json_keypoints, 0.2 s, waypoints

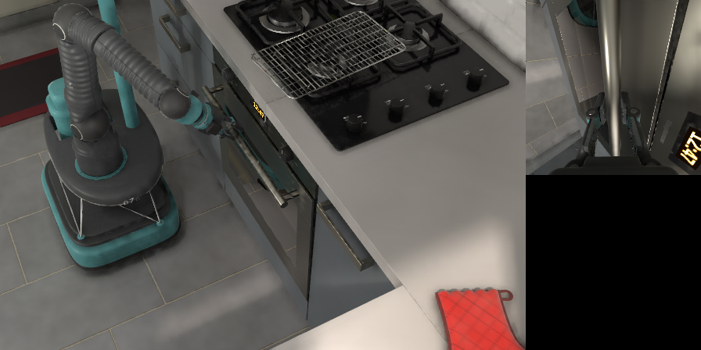R 470 322 713, 0 68 -73, 0 73 68, 21. Camera 1669 -195 2032, -58 29 -76, 46 89 -1
{"arm": {"points": [469.7, 240.9, 801.2, 469.9, 307.4, 699.2, 470.0, 337.4, 726.9]}}

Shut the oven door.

{"arm": {"points": [469.9, 240.6, 801.7, 470.1, 309.4, 701.8, 470.1, 335.4, 726.0]}}
